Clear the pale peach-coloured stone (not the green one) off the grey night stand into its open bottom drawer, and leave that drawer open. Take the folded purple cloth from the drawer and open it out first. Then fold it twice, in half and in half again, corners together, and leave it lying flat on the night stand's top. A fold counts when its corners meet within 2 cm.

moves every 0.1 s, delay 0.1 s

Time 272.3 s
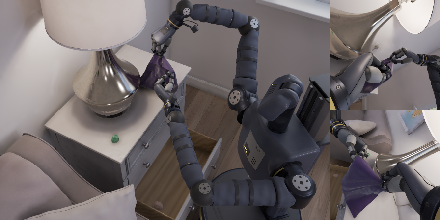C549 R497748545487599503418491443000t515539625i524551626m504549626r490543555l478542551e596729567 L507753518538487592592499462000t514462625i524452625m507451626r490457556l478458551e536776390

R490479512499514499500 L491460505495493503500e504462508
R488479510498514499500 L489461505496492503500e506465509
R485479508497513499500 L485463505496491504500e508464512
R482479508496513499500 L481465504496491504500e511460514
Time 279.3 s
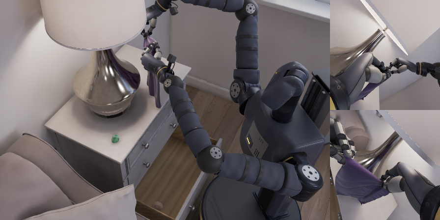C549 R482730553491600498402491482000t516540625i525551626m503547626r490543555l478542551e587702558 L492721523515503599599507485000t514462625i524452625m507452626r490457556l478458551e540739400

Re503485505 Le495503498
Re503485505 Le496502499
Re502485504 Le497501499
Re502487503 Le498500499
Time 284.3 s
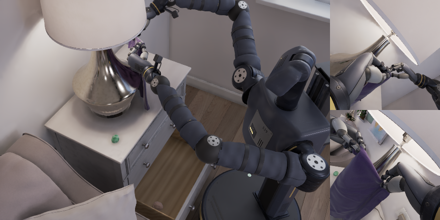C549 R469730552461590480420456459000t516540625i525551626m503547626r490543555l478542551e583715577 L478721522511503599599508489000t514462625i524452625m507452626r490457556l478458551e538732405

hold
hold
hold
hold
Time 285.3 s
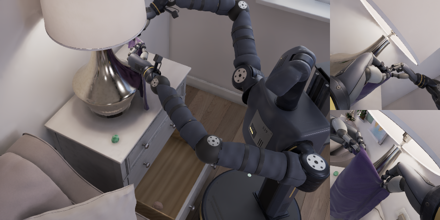C549 R469731552461590480420456459000t516540625i525551626m503547626r490543555l478542551e583715577 L478721522511503599599508489000t514462625i524452625m507452626r490457556l478458551e538732405

R505510501500500498500 L506503502
R508511502501500497500 L508505503500501500500
R511511503502501497500 L511506504
R513510505502501496500 L514509504500502499500
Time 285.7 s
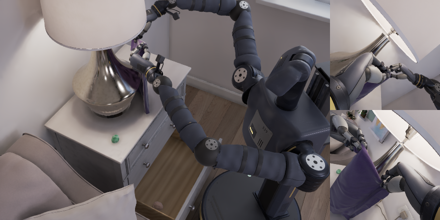C549 R471735553464591481419459459000t516540625i525551626m503547626r490543555l478542551e585715577 L480722524512503599599508488000t514462625i524452625m507452626r490457556l478458551e538735404

R515509506502501495500 L516511505500502499500
R515510506502501496500t502522491i496489496m502490494 L516511506499502500500e499511499
R515511505502502496500t502525489i496488495m502489493 L516510506e500505497
R514511505502502496500t502524490 L515510505498501501500e500506497
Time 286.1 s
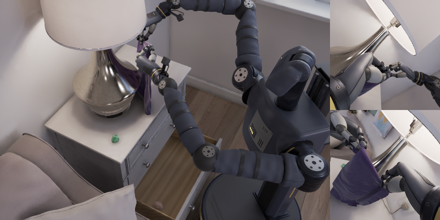C549 R478739555469594484416465459000t516540625i525551626m504548626r490543555l478542551e591713576 L487727526514504599599507486000t514462625i524452625m507452626r490457556l478458551e537742404

R513510505502501496500t500519493i496491496m499491495 L514510505e500507499
R511508505502501497500 L511508504498500500500
R509507504501501498500 L509507503498501500500
R507504502501501498500i497490496 L507505502
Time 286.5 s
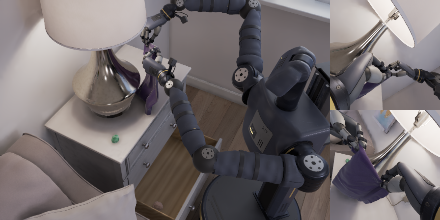C549 R484744557473596487413471461000t517540625i525552626m507549626r490543555l478542551e595712575 L493731528515507599599507485000t514462625i524452625m507452626r490457556l478458551e537744404

R504502501 L505503501499500500500
L502501500
R500501500
hold
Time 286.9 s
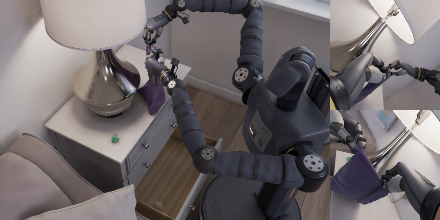C549 R486745558475596488412472461000t518540625i525552626m507549626r490543555l478542551e597711575 L495733529515508599599507484000t514462625i524452625m507452626r490457556l478458551e537745404

hold
hold
hold
hold
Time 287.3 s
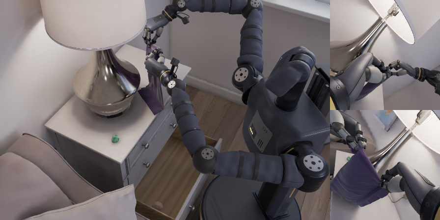C549 R486745558475596488412472461000t518540625i525552626m507549626r490543555l478542551e597711575 L495733529515508599599507484000t514462625i524452625m507452626r490457556l478458551e537745404

hold
hold
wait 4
R499498499 L499498499
R498495499500499501500 L498496499501500500500
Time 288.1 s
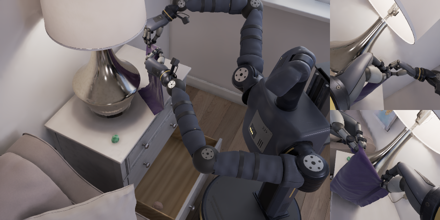C549 R486745558475596488412472461000t518540625i525552626m507549626r490543555l478542551e597711575 L495733529515508599599507484000t514462625i524452625m507452626r490457556l478458551e537745404

R495492499499499502500 L496493498
R492488498499499503500 L494491497501500500500
R489484496498499504500 L491488496502500500500
R487482495498499505500 L489486494503500499500
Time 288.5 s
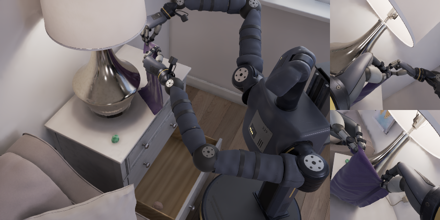C549 R483741557472595487414469460000t518540625i525552626m507549626r490543555l478542551e595711575 L493730528515507599599507484000t514462625i524452625m507452626r490457556l478458551e537743404

R486481495498498506500 L488486494503499499500
R485482495498498506500 L486486493
R484483495497499506500e486509505 L486487493501499500500
R484484494497499506500e486510505 L486488493501498501500
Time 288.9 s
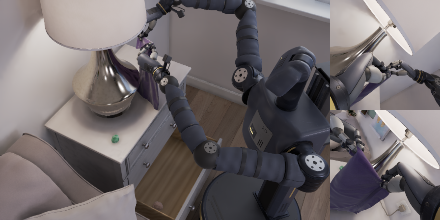C549 R476733555465592483418461459000t518540625i525552626m507549626r490543555l478542551e590713576 L487723526514503599599507486000t514462625i524452625m507452626r490457556l478458551e537738404

R486487494497499506500e488507503 L488490494
R488490495498499505500 L491492495500499500500
R492493496498499503500 L494495496500499500500
R496496497499500502500 L496497497
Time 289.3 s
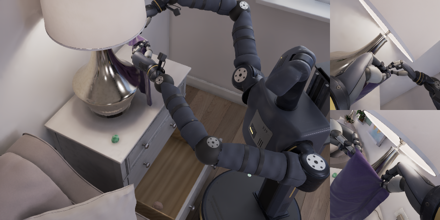C549 R470727553458588479421453460000t518540625i525552626m507549626r490543555l478542551e585716578 L482720524512503599599508488000t514462625i524452625m507452626r490457556l478458551e538732404

R498498498 L497498498
hold
hold
L501500500
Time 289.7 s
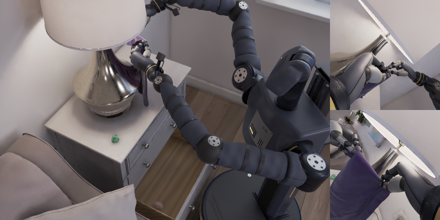C549 R469727552457588478422452460000t518540625i525552626m507549626r490543555l478542551e584716578 L481719523512503599599508488000t514462625i524452625m507452626r490457556l478458551e538730404

hold
hold
hold
hold
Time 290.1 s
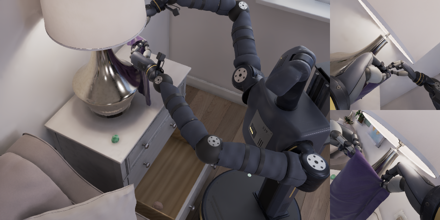C549 R469727552457588478422452460000t518540625i525552626m507549626r490543555l478542551e584716578 L481719523512503599599508488000t514462625i524452625m507452626r490457556l478458551e538730404

hold
hold
hold
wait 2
R500502500 L501502500
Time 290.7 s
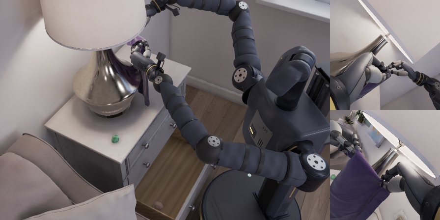C549 R469727552457588478422452460000t518540625i525552626m507549626r490543555l478542551e584716578 L481719523512503599599508488000t514462625i524452625m507452626r490457556l478458551e538731404

R500504500500500499500 L503504501
R501508500501500498500 L505507502
R502511501501500497500 L507510503500500501500
R503513501502500497500 L510513504500501501500
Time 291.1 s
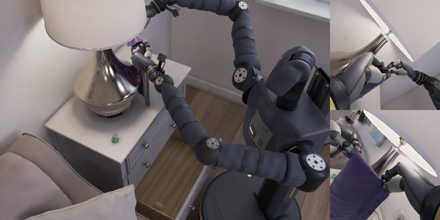C549 R469729552458588479421453460000t518540625i525552626m507549626r490543555l478542551e584716578 L482721524512503599599508488000t514462625i524452625m507452626r490457556l478458551e538734404

R505514502502500496500 L513514506
R510513504502500495500 L516513506498502500500e499510499
R515512506503500495500 L518511507497502500500e500501498
R518510507503500495500 L518510507497502500500
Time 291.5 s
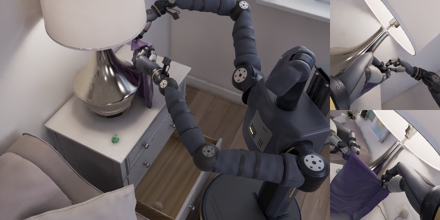C549 R472735554464591481419459459000t518540625i525552626m507549626r490543555l478542551e585716577 L487727526514504599599508486000t514462625i524452625m507452626r490457556l478458551e537741403

R519509508503500495500 L518510507497502500500
R518510508503500495500 L517510507497502501500
R518510507502501495500 L517509506
R518510507502501495500 L517509506498501501500
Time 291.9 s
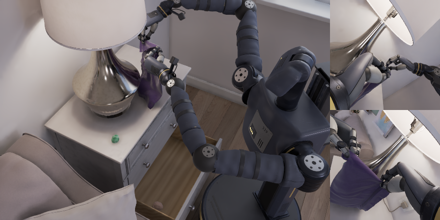C549 R480740557471594485416467457000t518540625i525552626m507549626r490543555l478542551e591714576 L495732529516509598598508483000t514462625i524452625m507452626r490457556l478458551e537743404

R519509506502501495500 L518508506497501501500
R519508506502501495500 L518508506497501502500
R518508505503502495500 L517508505497502502500
R515507505502502496500 L514507504497502501500
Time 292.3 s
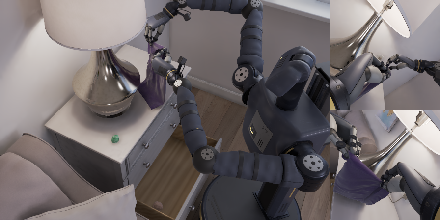C549 R489744560477597488413475458000t518540625i525552626m507549626r490543555l478542551e598711575 L503736532517513598598509482000t514462625i524452625m507452626r490457556l478458551e537747404

R512506503501501497500 L512505503498501501500
R509504503501501498500 L509504503499501501500
R505502502 L505502502
R502501500
